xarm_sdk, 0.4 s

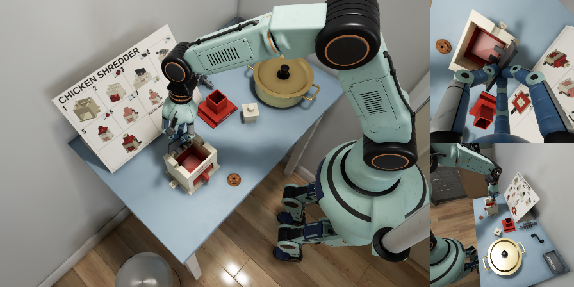R 520 50 179, 8 21 -97, 87 -49 -4, 1, tips 0 -13 147, 6 3 145, -6 3 146. Base. Camera 318 470 961, 11 -47 -88, -98 -21 0
arm.set_servo_cartesian([520.4, 49.6, 178.6, -177.7, -12.9, 60.3])
arm.set_gripper_position(9)
arm.move_thumb(0.0, -13.0, 146.9)
arm.move_index(6.0, 3.3, 145.0)
arm.move_middle(-5.7, 3.0, 146.0)
base.move(0.0, 0.0, 0.0)

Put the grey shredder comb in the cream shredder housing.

arm.set_servo_cartesian([522.0, 49.3, 173.9, -177.7, -13.0, 60.3])
arm.set_gripper_position(28)
arm.move_thumb(0.0, 6.2, 135.9)
arm.move_index(-5.0, -11.5, 134.9)
arm.move_middle(4.9, -10.8, 136.1)
base.move(0.1, 0.1, 0.0)
